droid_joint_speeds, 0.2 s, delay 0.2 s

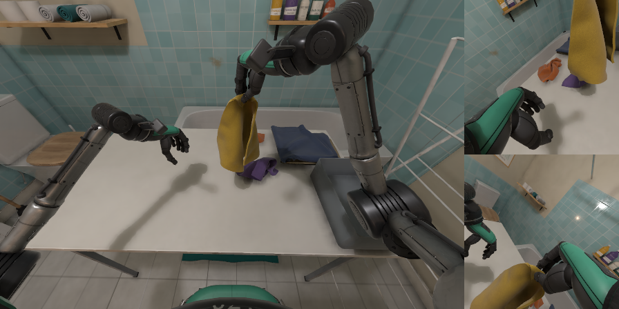R joints 53 18 -26 121 38 -93 18, 492 -29 398, 32 19 -93, 78 51 37, 0, tips 17 40 123, 21 55 127, 4 53 125, -13 47 122, -28 49 109. L joints 29 41 -19 115 52 -81 17, 488 174 197, -7 -16 -99, -93 36 1, 44, tips 15 -18 124, 21 -76 125, 4 -76 125, -13 -77 121, -28 -78 109. Torso joints 314. Base. Head 0 41. Camera 110 0 573, 71 0 -70, 0 -100 0

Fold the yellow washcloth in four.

[0.06, 0.01, 0.14, -0.26, 0.56, 0.05, -0.55, 1.00, 0.000, 0.000, 0.000, 0.000, 0.000, 0.000, 0.000, 0.000, 0.000, 0.000, 0.000, 0.000, 0.000, 0.000, 0.000, -0.12, -0.04, 0.23, -0.09, 0.38, 0.06, -0.01, 0.55, 0.000, 0.000, 0.000, 0.000, 0.000, 0.000, 0.000, 0.000, 0.000, 0.000, 0.000, 0.000, 0.000, 0.000, 0.000, 0.000, 0.000, 0.000, 0.00, 0.00, 0.00]
